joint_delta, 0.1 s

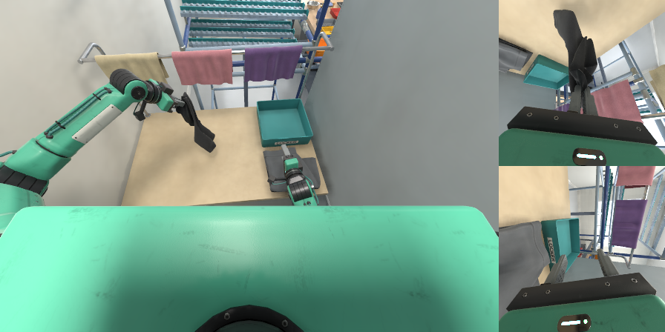R joints -19 5 -15 117 -19 -24 -78, 516 -155 273, 95 13 -28, 25 18 95, 60. L joints 46 55 -48 105 61 -60 -11, 667 283 422, 55 -32 -77, 71 66 24, 5. Torso joints 930. Base. Head 0 62. Camera 118 2 901, 47 0 -88, 0 -100 0

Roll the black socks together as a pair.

R515500488493496510497500 L508500488502497517419498 B500500500 E500500
